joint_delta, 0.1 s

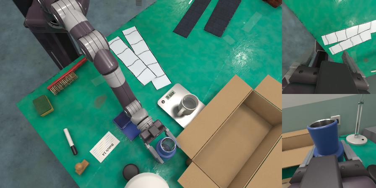R joints 51 79 8 51 -1 -43 0, 530 -767 174, 64 -77 -10, -77 -64 2, 77. L joints -34 30 -1 99 0 51 34, 411 -47 271, 0 0 -100, 0 -100 0, 94. Torso joints 715. Camera 421 -848 908, 0 40 -92, 100 0 0

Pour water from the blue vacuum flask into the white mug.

R501506501496497494520517 L500500500500500501500500
